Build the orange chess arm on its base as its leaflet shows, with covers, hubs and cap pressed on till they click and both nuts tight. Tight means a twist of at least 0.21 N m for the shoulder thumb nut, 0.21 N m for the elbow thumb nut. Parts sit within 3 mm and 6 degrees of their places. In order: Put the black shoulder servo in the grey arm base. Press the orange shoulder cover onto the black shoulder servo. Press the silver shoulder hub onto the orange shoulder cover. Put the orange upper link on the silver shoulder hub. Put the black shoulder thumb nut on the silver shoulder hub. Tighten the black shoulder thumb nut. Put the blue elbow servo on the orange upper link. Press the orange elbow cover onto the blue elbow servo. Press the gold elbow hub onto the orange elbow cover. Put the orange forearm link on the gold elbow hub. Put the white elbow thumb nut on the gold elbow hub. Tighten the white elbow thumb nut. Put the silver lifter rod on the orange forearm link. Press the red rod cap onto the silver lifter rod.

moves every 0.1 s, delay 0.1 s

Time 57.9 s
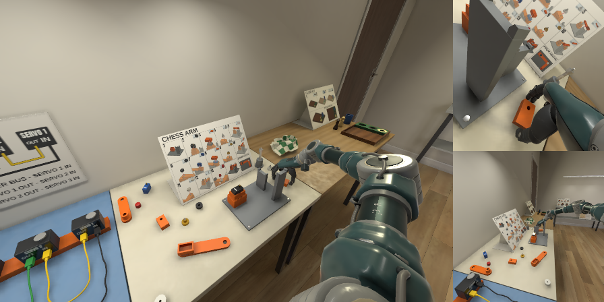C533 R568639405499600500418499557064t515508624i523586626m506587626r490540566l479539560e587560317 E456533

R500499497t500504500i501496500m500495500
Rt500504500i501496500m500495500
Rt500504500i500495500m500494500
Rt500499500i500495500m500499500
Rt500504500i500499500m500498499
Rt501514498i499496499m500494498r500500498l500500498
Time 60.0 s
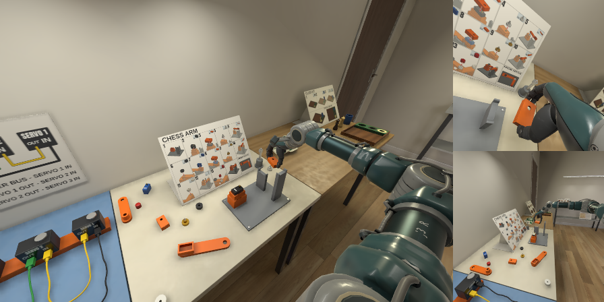C533 R549609405495600502480497598051t515513624i524580625m506580625r490542557l478541552e596558307 E456533

R456491475499533503500
R457491466499536503500
R457492457499539504500
R458493453498540504500
R462499455497539504500
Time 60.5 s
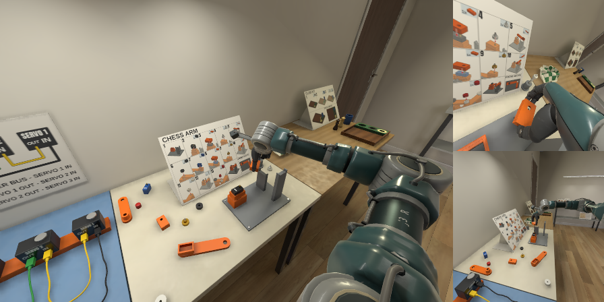C533 R526605388491599505543499590051t515513624i524580625m506580625r490542556l478542551e587557317 E456533

R467511461496537504500
R476521470496530503500
R487524482497517501500
R496519492
R501510497
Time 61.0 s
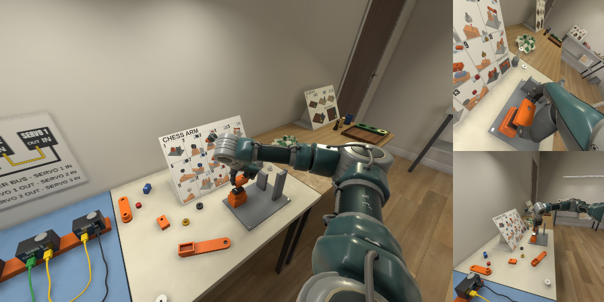C533 R514611374489599507580505560051t515513624i524580625m506580625r490542556l478542551e577559326 E456533

hold
R500500499
hold
hold
R500499499500501501500
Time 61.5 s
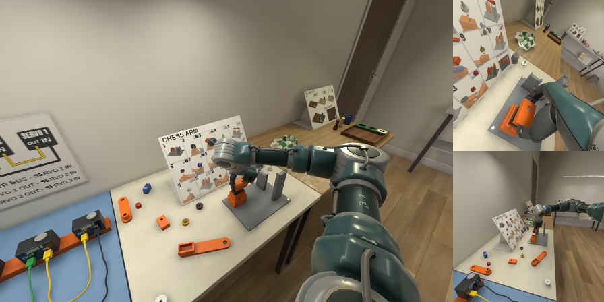C533 R514614374489599506580505559051t515513624i524580625m506580625r490542556l478542551e576559327 E456533

hold
R500499499500500500500
R500500498
R500502498501500501500
R500504498
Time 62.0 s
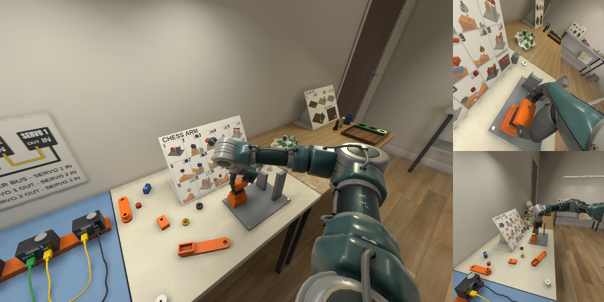C533 R514614374489599506581506559051t515513624i524580625m506580625r490542556l478542551e576559327 E456533

R500505499501501501500
R499506499501501501500
R499505499501500501500
R500505498
R500504498
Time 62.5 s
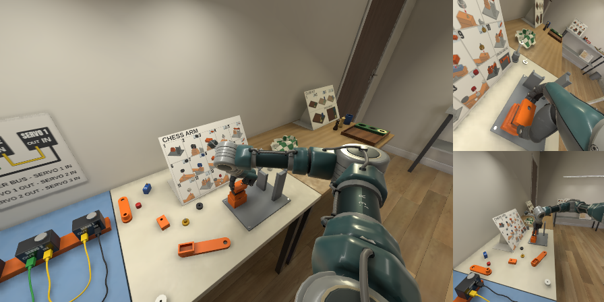C533 R514617374487599507581507559051t515513624i524580625m506580625r490542556l478542551e576560326 E456533

R497502499
R495500500
R495499499
R496499499
R497500499
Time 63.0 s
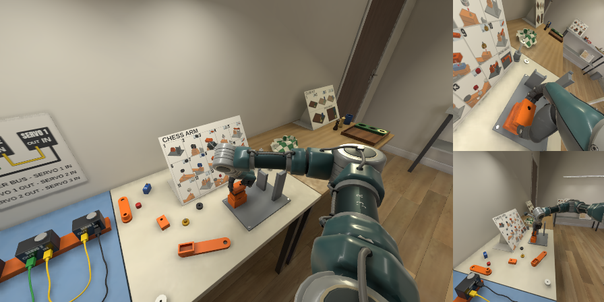C533 R512619374487599507581506558051t515513624i524580625m506580625r490542556l478542551e575560327 E456533

hold
R498502498500500500500
R498503498499500498500
R499504499497500494500
R499504499496500493500
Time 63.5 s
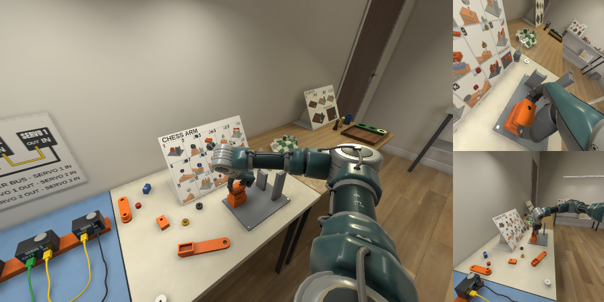C533 R512619374488599507581506558051t514514624i524580625m506580625r490542556l478542551e573560328 E456533

hold
hold
hold
hold
hold
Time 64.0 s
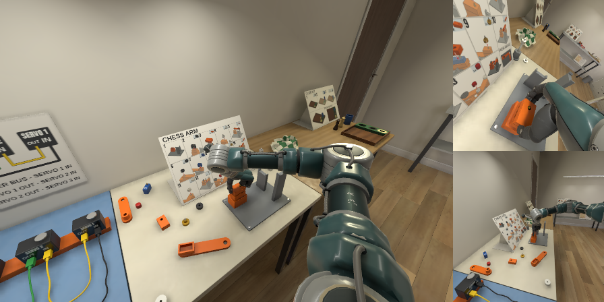C533 R512621374494600503581503558051t514513624i524580625m506580625r490542556l478542551e571561330 E456533

hold
R500500500
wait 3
R500503499499500498500
R499506499498500496500
R499510499e492499505
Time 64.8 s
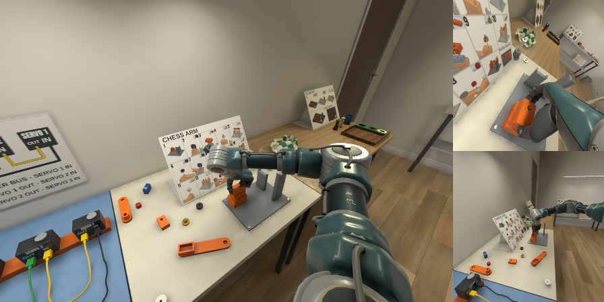C533 R512622375497600502581501558051t514513624i524580625m506580625r490542556l478542551e569561331 E456533

R500511499
R500511499t503524496i500489499r500501500
hold
R500505499
R500500499
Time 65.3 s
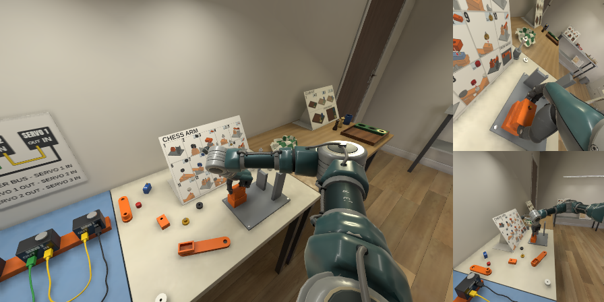C533 R512622376497600502582501558051t514513624i524579625m506579625r490543556l478542551e569560332 E456533

R500500499
R500500499500500499500
hold
hold
Rt501519497i499491499m500491498
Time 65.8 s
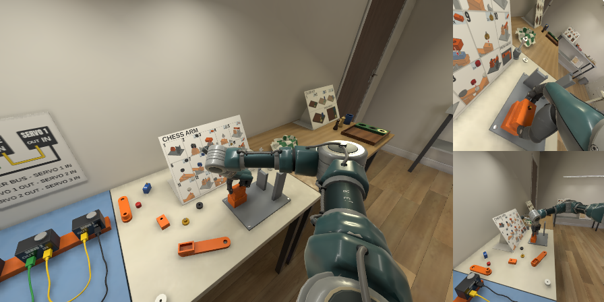C533 R512622375498600501581501558053t514512624i524580625m506580625r490543556l478542551e569560331 E456533

R500500499t500506500i500497500m500497500
R500499499t500499500i500501500m500501500
Rt500499500i500501500m500501500
R499498499t500499500i500502500m500502500
R500496499
R500488499
R501477500
R507463507
R515456516t501500500r500500503l500500502
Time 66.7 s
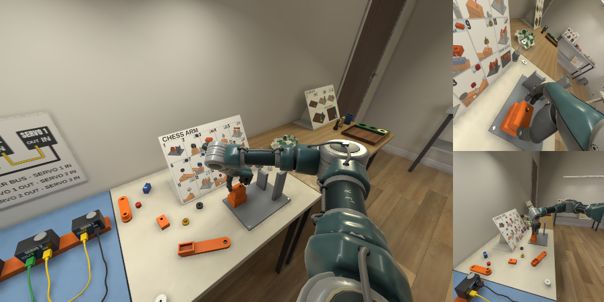C533 R512617375498600501581501558057t514510624i524582625m506582625r490543556l478542551e569559331 E456533

R528469531r500499504l501498505
R538487543t501501500r500498507l501497504
R543502550r500499504l501498504
R544509551501498500500r500500503l500500503
R542512548502488499500r500500502l500500503
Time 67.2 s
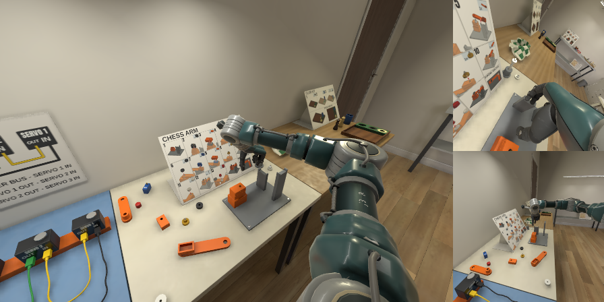C533 R527605393498600500581501558056t515511624i524582625m506582625r490541562l479539556e574557328 E456533

R540511545503476499500
R539510543504467500500r500500502
R538511542504462500500r500499501l500500501
R534516538504461499500r500499501
R529522533504463499500r500499501
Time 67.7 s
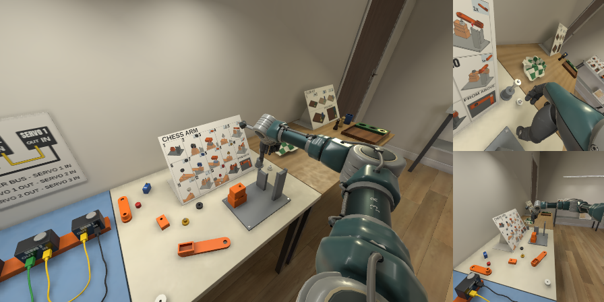C533 R549612419497600502543499590056t515511624i524582625m506582625r490541565l478539559e581558322 E456533

R522527525504467499500
R516531516504471499500
R511533510504476499500
R507529505503486500500e489506509
R502522501502495500500e490503508
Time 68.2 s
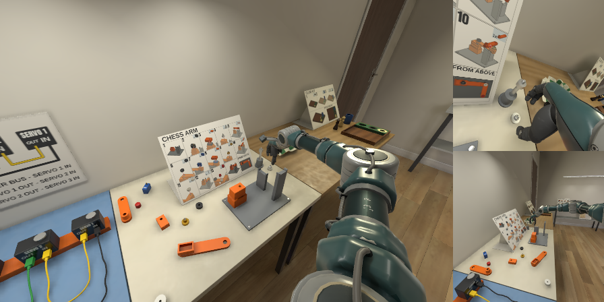C533 R558626430497600505495495600056t515511624i524582625m506582625r490540566l478539560e579561324 E456533

R500510499e493502505
R499503498
hold
hold
hold
